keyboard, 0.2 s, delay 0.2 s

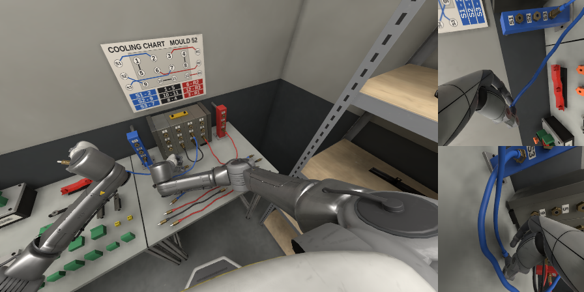R -206 690 490, 49 82 30, -49 -3 87, 12, tips 16 31 122, 18 71 124, 7 47 80, -11 43 71. L -538 439 327, -88 47 -12, 14 0 -99, 0, tips 18 -39 123, 19 -61 124, 7 -48 69, -11 -46 61. Base. Camera 712, 0 73 69, 100 0 0

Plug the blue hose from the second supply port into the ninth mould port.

R> f1
